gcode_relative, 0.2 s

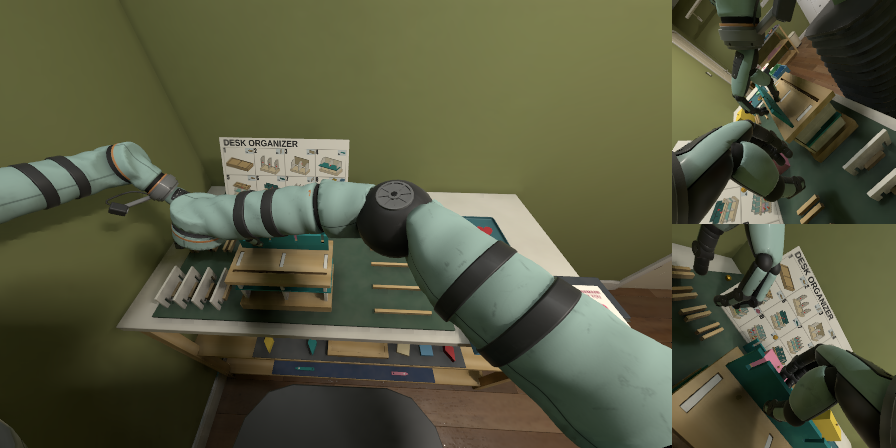R 457 199 997, 6 -20 -98, 100 0 7, 25, tips 12 21 104, 17 58 105, 4 58 105. L 481 343 992, 0 0 -100, 0 100 0, 26, tips 13 -20 104, 18 -58 105, 3 -58 105. Base. Camera 119 6 1415, 68 3 -73, 4 -100 0

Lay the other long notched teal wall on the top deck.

T1 G91 G1 X0.3 Y0.4 Z5.3 A0.0 B0.0 C0.0 S24.6
